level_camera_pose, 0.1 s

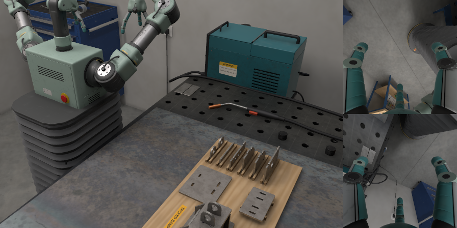R -163 555 1662, 0 100 0, -85 0 53, 142, tips 0 -82 147, 71 41 147, -71 41 147. L -515 581 1760, 0 100 0, 85 0 -53, 142, tips 0 82 147, 71 -41 147, -71 -41 147. Base. Camera 911, 0 54 84, 100 0 0
R459639665500600500415500553142t500500500i500500500m500500500 L371645690500600500585500447142t500500500i500500500m500500500 B500500500

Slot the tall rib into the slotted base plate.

R459641666500600500415500553142t500503500i497499500m503498500 L371645691500600500585500447142
